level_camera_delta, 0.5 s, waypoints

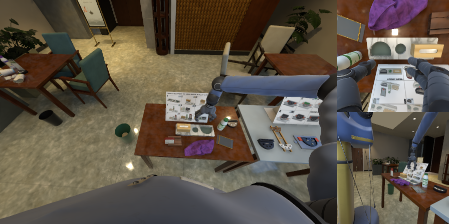R 293 793 514, 1 100 0, -99 0 12, 84, tips 0 -57 177, 15 49 178, -15 50 178. Base. Camera 1741, 0 80 60, 100 0 0

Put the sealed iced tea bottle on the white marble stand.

R626482506499507500485t500512500i500494500m500493500 B500500500
